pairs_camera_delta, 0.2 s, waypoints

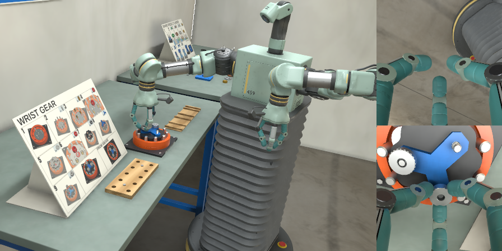R -170 1 1480, -10 91 39, -53 28 -80, 19, tips 0 -16 146, 17 9 146, -15 9 146. L 274 65 1290, -11 91 39, -75 -33 57, 21, tips 0 18 146, 16 -9 147, -16 -9 147. Base. Camera 676, 11 -91 -39

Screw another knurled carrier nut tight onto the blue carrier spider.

R: position x=+0 y=+0 z=+0 rotation rx=+0.9 ry=-11.1 rz=-4.5 grip=-1 thumb thumb_x=+0 thumb_y=-1 thumb_z=+0 index index_x=+1 index_y=+1 index_z=+0 middle middle_x=-1 middle_y=+1 middle_z=+0 | L: position x=+0 y=+0 z=+0 rotation rx=+0.1 ry=+0.0 rz=+0.0 grip=-1 thumb thumb_x=+0 thumb_y=+0 thumb_z=+0 index index_x=+0 index_y=+0 index_z=+0 middle middle_x=-1 middle_y=+0 middle_z=+0 | base forward=+0 left=+0 turn_left=+0.0
